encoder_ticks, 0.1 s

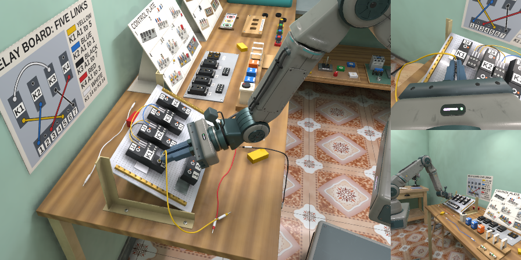R joints -30 47 -4 112 -12 -50 -7, 649 330 121, 76 55 -34, 63 -74 24, 5. Torso joints 527. Base. Camera 298 831 708, 36 -68 -64, -89 -47 -1
1711,2584,2003,3317,1911,1483,1971,5,527,0,0,2048

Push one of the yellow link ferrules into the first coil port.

1710,2593,2002,3310,1918,1482,1969,0,527,0,0,2048
